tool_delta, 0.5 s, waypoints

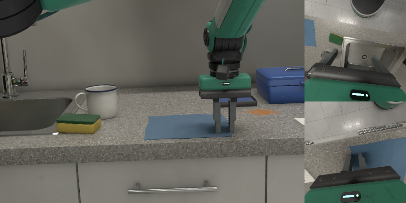R 154 298 980, 0 100 0, -100 0 1, 20. L -332 39 1019, 0 100 0, -100 0 1, 110. Camera 1221, -1 23 97, 100 4 0

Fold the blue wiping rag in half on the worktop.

R500500503500500499497 L499499500
